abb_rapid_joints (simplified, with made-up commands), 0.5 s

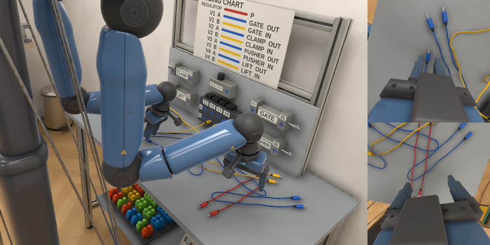R joints 27 -9 124 15 -100 -43, 401 -319 130, 32 12 -94, 35 -94 0, 94. L joints -20 0 98 -17 -108 122, 396 166 42, -7 33 -94, 96 27 2, 29. Torso joints 763. Base. Camera -240 -741 702, 59 65 -48, 77 -64 8
T_ROB_R: MoveAbsJ [27.5,-9.5,123.6,15.0,-100.2,-43.3], v10, fine, tool0;
T_ROB_R: g_MoveTo 94.0;
T_ROB_L: MoveAbsJ [-20.3,-0.4,98.5,-17.4,-108.2,122.0], v10, fine, tool0;
T_ROB_L: g_MoveTo 29.1;
Set_torso [763.1];
Set_base [0.0,0.0,0.0];

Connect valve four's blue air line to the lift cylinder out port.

T_ROB_R: MoveAbsJ [27.5,-9.4,123.6,15.0,-100.2,-43.3], v10, fine, tool0;
T_ROB_L: MoveAbsJ [-20.2,0.3,92.8,-16.9,-104.4,123.1], v60, fine, tool0;
